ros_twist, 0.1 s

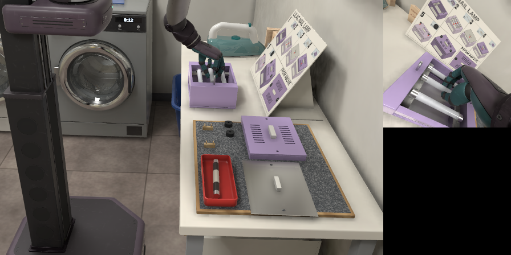R 491 159 83, 12 0 -99, 99 0 12, 10, tips 14 34 124, 23 59 125, 6 59 125, -10 43 56, -22 42 51. Base. Camera 369 -1260 685, 4 86 -50, 100 -1 5

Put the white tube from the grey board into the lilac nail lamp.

twist: {linear: {x: 0.001, y: 0.000, z: -0.027}, angular: {x: 0.00, y: 0.00, z: 0.00}}
gripper: {position: 0.000}
thumb: {thumb_x: 0.000, thumb_y: 0.000, thumb_z: 0.000}
index: {index_x: 0.000, index_y: 0.000, index_z: 0.000}
middle: {middle_x: 0.000, middle_y: 0.000, middle_z: 0.000}
ring: {ring_x: 0.000, ring_y: 0.000, ring_z: 0.000}
little: {little_x: 0.000, little_y: 0.000, little_z: 0.000}
cmd_vel: {linear: {x: 0.000, y: 0.000}, angular: {z: 0.00}}
